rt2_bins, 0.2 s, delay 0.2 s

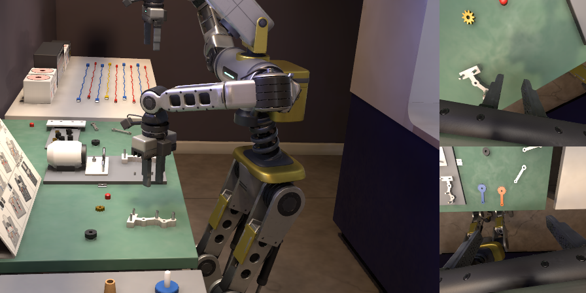R 282 -289 1227, 0 0 -100, 0 -100 0, 110. L 419 282 982, 0 0 -100, -88 -48 0, 32. Base. Camera 776 1571 1547, -36 -87 -33, -93 36 7

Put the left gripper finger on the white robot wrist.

0 128 128 128 128 128 128 0 132 152 124 129 128 173 180 128 128 128
